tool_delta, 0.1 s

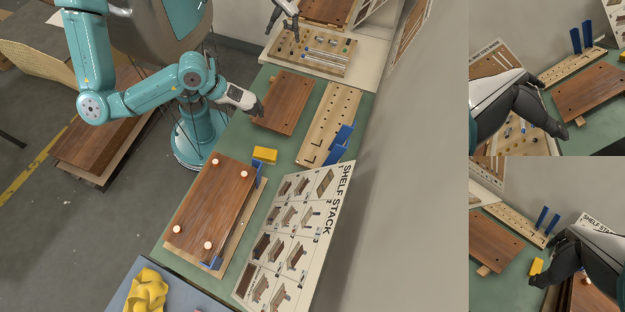R 1 587 448, 12 97 21, 92 -3 -39, 50, tips 15 2 124, 15 91 126, 6 43 74. L 141 594 793, -10 97 -22, -90 0 43, 72, tips 15 12 123, 15 -105 124, 6 -44 74. Base. Camera 808, -6 89 45, 100 6 0

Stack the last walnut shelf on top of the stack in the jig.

R501503507500500500499t500501500i501500499m500500500 L496497505500500500496t500494501i500501500m500500500 B500500500
